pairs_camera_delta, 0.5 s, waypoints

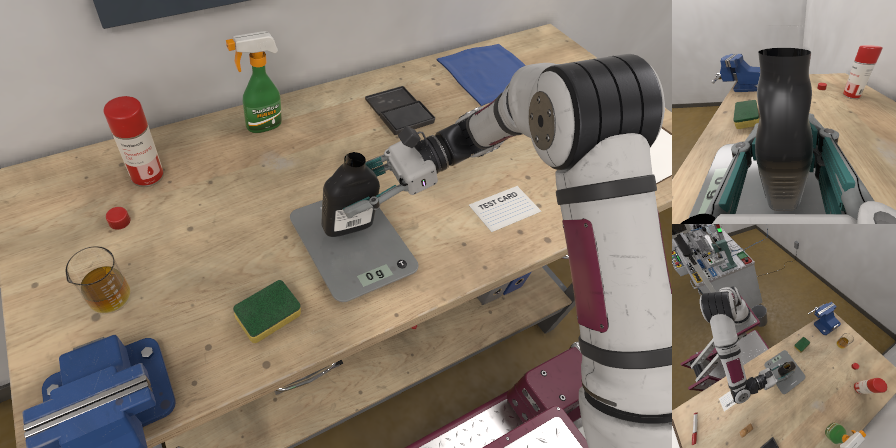R 22 -47 829, -90 44 3, -35 -75 56, 45. Camera 743, 5 -61 -79

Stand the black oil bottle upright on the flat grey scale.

position x=+1 y=+3 z=+3 rotation rx=+0.0 ry=+0.2 rz=-0.2 grip=-10
